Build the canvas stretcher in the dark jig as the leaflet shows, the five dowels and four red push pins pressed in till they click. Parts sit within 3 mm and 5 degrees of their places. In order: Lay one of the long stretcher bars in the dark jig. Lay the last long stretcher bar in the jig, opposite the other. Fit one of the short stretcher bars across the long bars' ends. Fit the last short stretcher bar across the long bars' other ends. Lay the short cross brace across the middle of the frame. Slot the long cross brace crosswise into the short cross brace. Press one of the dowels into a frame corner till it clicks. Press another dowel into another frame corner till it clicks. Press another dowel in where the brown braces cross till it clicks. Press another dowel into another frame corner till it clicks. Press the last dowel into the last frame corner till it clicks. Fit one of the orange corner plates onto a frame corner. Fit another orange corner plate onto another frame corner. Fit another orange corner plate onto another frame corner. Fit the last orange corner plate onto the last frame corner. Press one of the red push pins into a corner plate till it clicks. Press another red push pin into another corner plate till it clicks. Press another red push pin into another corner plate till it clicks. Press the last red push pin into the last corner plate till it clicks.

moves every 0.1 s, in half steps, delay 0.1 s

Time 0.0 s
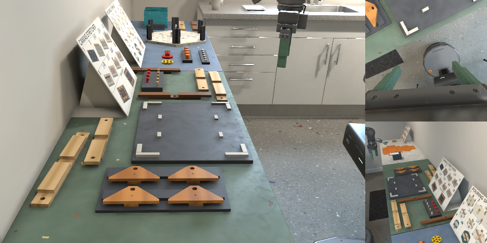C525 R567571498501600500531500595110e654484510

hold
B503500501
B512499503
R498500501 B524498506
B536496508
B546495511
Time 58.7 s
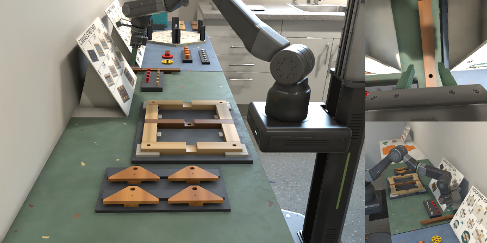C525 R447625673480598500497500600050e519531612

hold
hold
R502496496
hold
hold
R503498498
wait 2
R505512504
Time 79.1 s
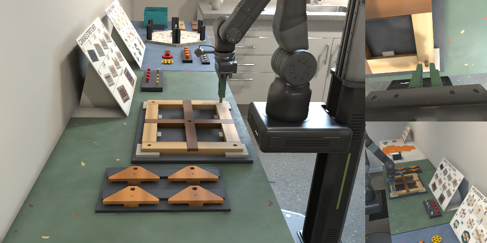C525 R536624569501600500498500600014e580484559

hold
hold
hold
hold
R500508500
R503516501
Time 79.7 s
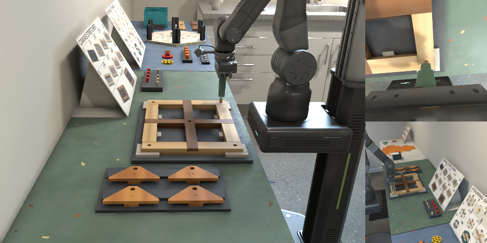C525 R536624569500600500498500600000e579484559

R503518501
R503516501
R503518501
R501518502
R501514502
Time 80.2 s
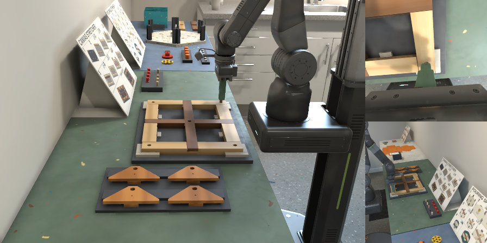C525 R537627569500600500498500600000e574485558

hold
hold
R495486511
R485466525
R468464552
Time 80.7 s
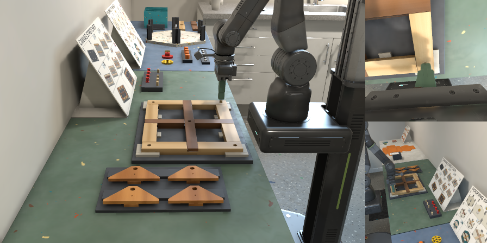C525 R536625570500600500498500600000e575485559

R452476575500500500528
R440490585
R438498589
R439498591
R440496595
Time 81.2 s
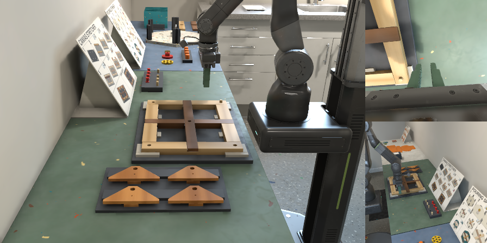C525 R522621590501600499498501600028e570486565

R440498595
R440500593
R440500593
R441500594
R438498594
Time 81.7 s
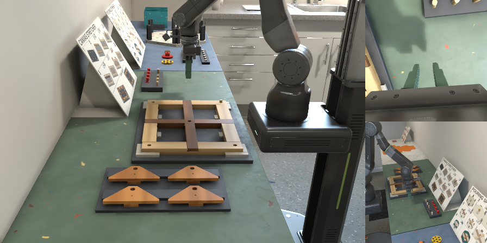C525 R505621618501600499498501600028e552493580

R435498592
R435496589
R440496585
R444498585
R446500586
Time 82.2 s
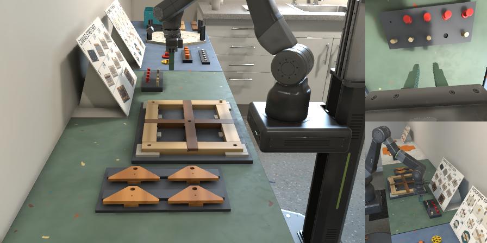C525 R489620640501600499498501600028e542501590

R450500583
R455500572
R465500556
R476498539
R488498521
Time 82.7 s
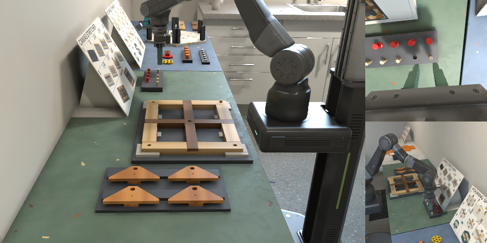C525 R477621659501600499498501600028e532512602

hold
hold
hold
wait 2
R505496497
hold
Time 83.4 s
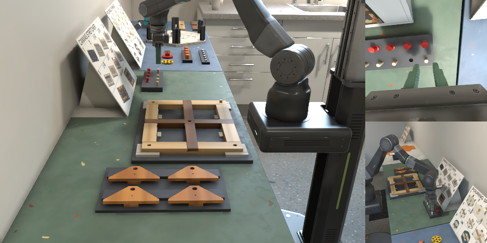C525 R476621661501600500498500600028e531514604

hold
hold
R500516500
R500532500
R500540500
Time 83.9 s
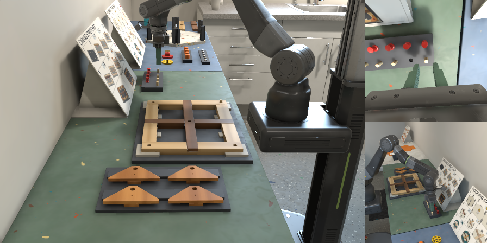C525 R476624661501600500498500600028e530515605

R499534498
R501524497
R502516499
R503508501
hold
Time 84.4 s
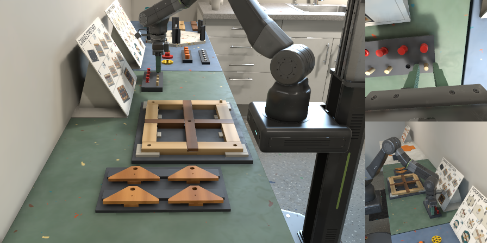C525 R476631661501600500498500600028e528518606

hold
R501496497500498500472
hold
hold
hold
hold
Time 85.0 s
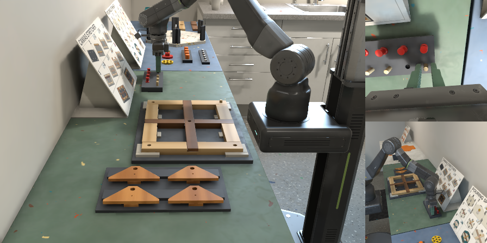C525 R476631661501600500497500600009e528518606

hold
R502494499
R500468500
R501440494
R512430465
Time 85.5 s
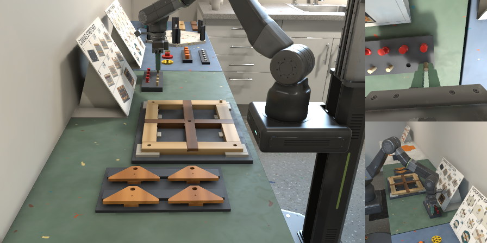C525 R476626661501600500497500600008e528517606

R527442433
R535462410
R540482399500502500500
R539494395
R538496393
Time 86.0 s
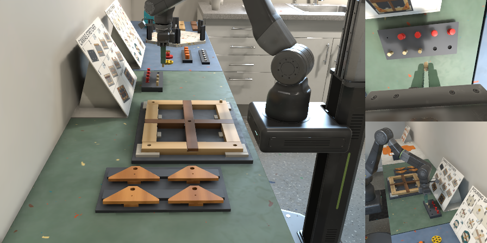C525 R484616638500600500498500600008e540501590

R538498393
R540498392
R541500391
R542500393
R544500392
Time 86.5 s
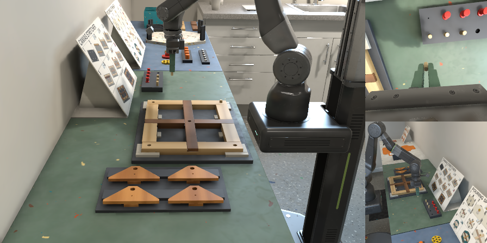C525 R493616613500600501498499600008e548494578

R544498392
R544500394
R542504396
R540504397
R539500398
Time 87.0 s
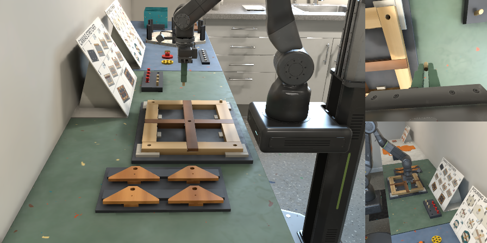C525 R505617582500600501498499600008e562488563

R538500396
R536500394
R536498394
R538498396
R536498394
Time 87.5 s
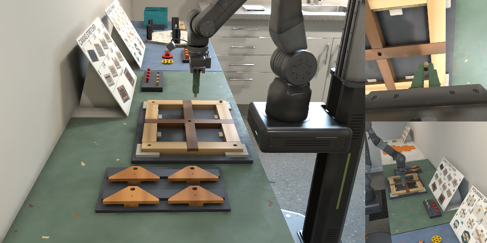C525 R515617554500600501498499600008e572485555

R535496393
R538498393
R539500395
R538498396
R536494397
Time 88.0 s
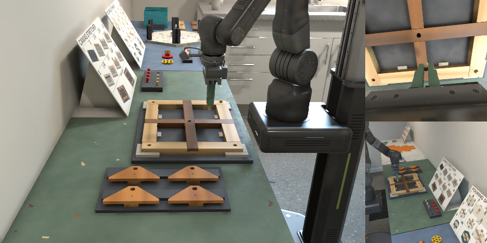C525 R525616526500600501498499600008e578485549

R536494394
R537498392
R534502398
R531504408
R526508421
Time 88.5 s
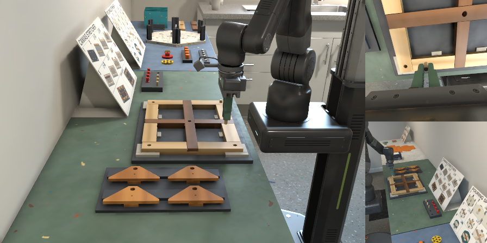C525 R535616500500600501498499600008e579486539

R522514436
R513518455
R508520473
R504512488
hold
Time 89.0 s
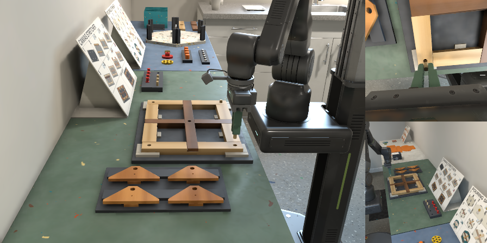C525 R538620489500600500498500600008e578488531

hold
hold
hold
R498500504
R496500505
hold
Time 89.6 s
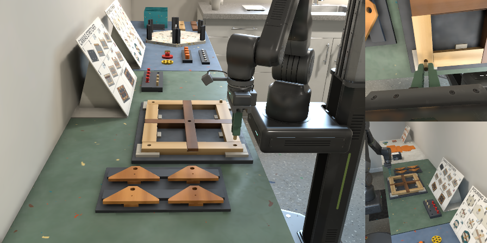C525 R538621489500600500498500600008e577489531

hold
R501498502
hold
R501504502
R504516499
R505522497
R503520498
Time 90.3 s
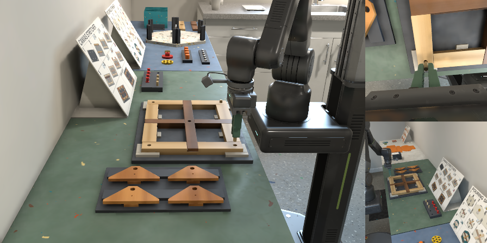C525 R539623489500600500498500600008e577489529

R503518501
R501516502
R501512502
hold
hold
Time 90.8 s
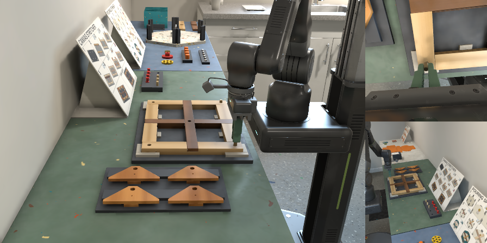C525 R539626489500600500498500600008e575490526

R503500501
R504490502
R504488502
hold
hold
hold
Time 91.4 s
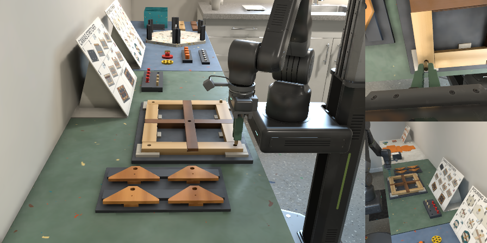C525 R539624489500600500498500600008e576490528

R499500503
R499502503
R499504503
R501504502
R501504502
hold
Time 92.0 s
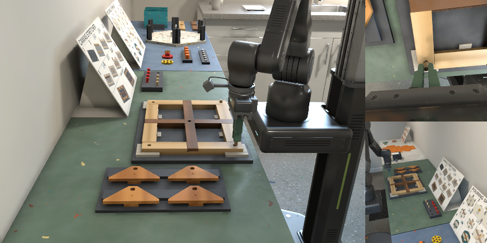C525 R539625489500600500498500600008e576490527

R499504503
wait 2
R501502502
hold
R501504502
hold
R499504503
hold
R502502503
hold
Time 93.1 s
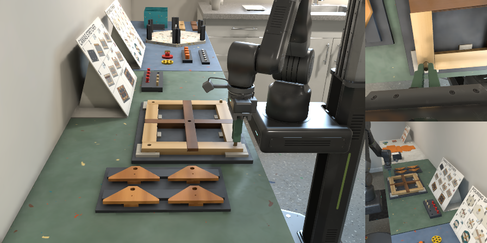C525 R539626489500600500498500600008e576490526

R502504503
hold
hold
R501506502
R501504502
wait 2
R502504503
R504504502
R507504503
hold
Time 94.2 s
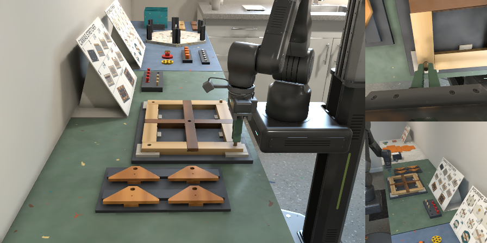C525 R539626489500600500498500600008e576490526

R504504499
hold
hold
R501502497
R499504498
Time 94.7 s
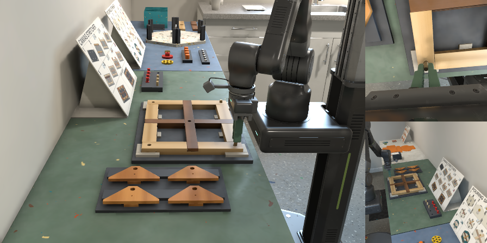C525 R539626489500600501498499600008e576490526

hold
R497502499
R496502501
R500502500
hold
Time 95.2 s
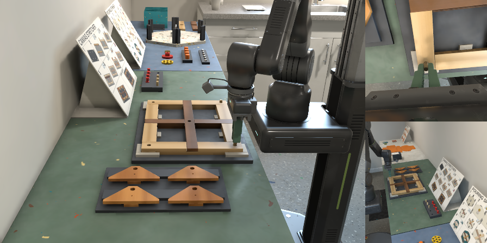C525 R539626489501600500498500600008e575490526

R502502499
R500504500
R501504502
R501504502
R501502502501500502500
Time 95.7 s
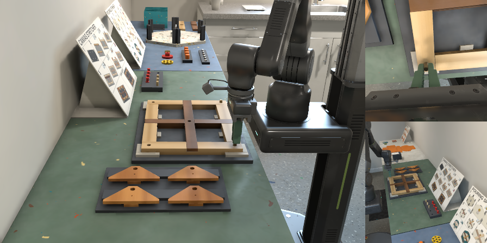C525 R539627489500600500498500600008e575491525

R501502502
R499502503
R499504503
hold
R499502503
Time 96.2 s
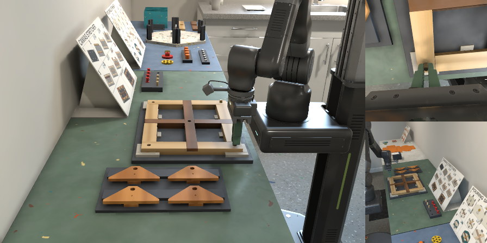C525 R539628489500600501498499600008e575491524

R501502502
R501504502
R501504502
R499504503
R499504503
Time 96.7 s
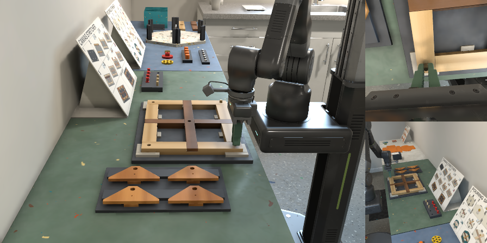C525 R539628489499600501498499600008e575491524

R499506503
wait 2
R500504500
hold
R499500503
hold
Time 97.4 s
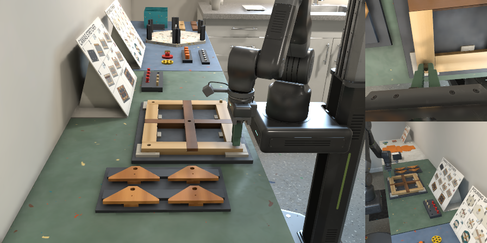C525 R539628489499600501498499600008e574491523

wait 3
R500500500500500500514
R500500500500500500506
hold
hold
R499496503
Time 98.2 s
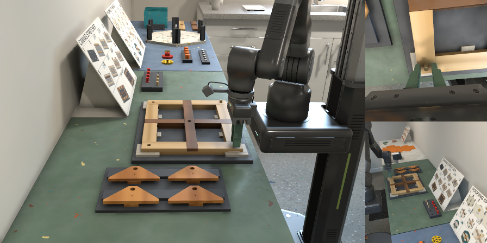C525 R539628489500600501498499600022e574492523

R499480503499500498500
R498470501
R498478501
hold
hold
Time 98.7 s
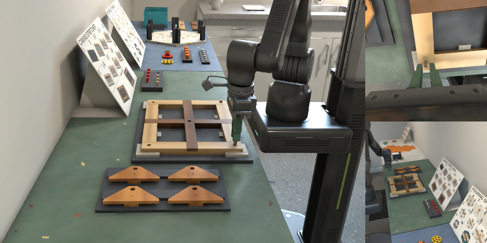C525 R538624489500600501498499600014e576490527

R501498502499500498485
R501498502
hold
hold
hold
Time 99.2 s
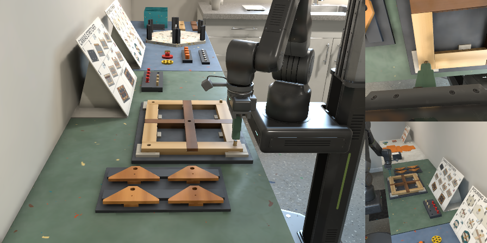C525 R539624489501600500498500600000e576490527

hold
R498502501
R498506501
R500512500
R501514502
R501514504
R501516504
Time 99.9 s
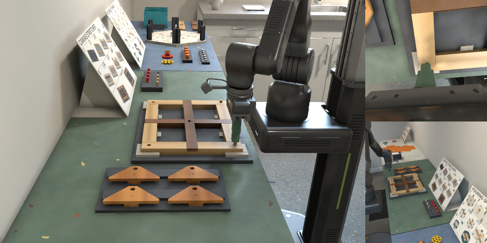C525 R538626488501600500498500600000e575491525

R502518503500500500500
R502514503
hold
hold
R499484516
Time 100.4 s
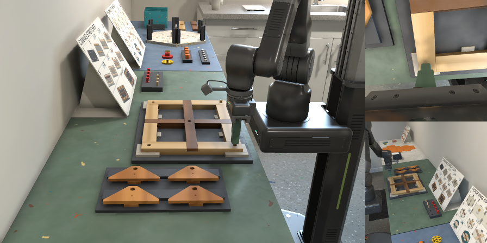C525 R538627488500600500498500600000e574491524

R491462533
R477460562
R466476587500500500528
R459490602
R459496609
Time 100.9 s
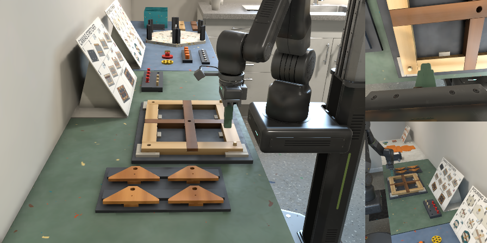C525 R533621503501600500498500600000e576488535

R457498610
R457496610
R457498610
R459498609
R459498606
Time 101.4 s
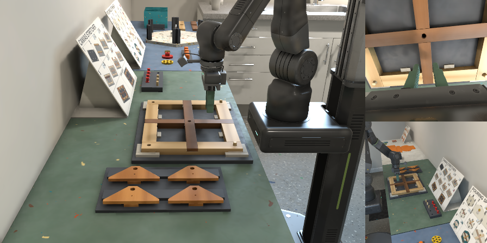C525 R521620534501600499498501600028e572486548

R459500606
R458500607
R456498606
R455500604
R452502603
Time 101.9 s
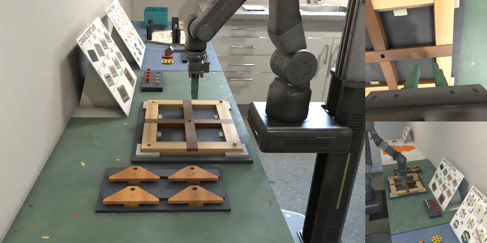C525 R510620562501600499498501600028e564487556

R449502606
R449502609
R450502610
R451502609
R454502610
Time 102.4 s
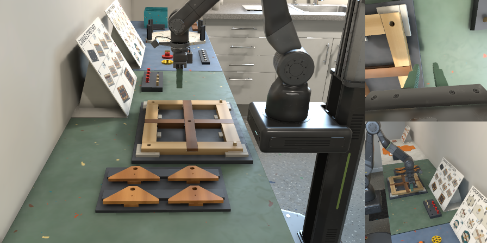C525 R498621587501600499498501600028e554490564

R457500610
R456500606
R456500601
R457502600
R461500602
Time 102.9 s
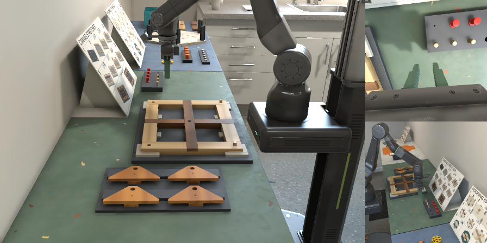C525 R485621618501600499498501600028e540499581

R462498599
R461496591
R470498569
R481498547
R492498523
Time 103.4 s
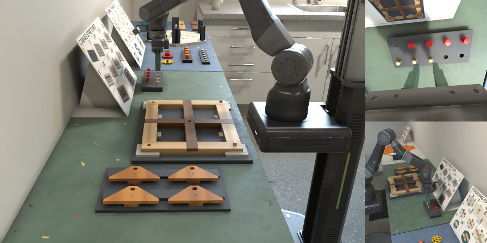C525 R477621638501600499498501600028e534506591

hold
R502498499
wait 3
R502498496
R503498493
R504498495
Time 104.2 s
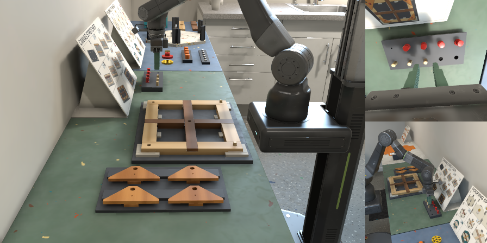C525 R476621640501600500498500600028e533507592

hold
hold
hold
R503514498
R505530497
R505536497
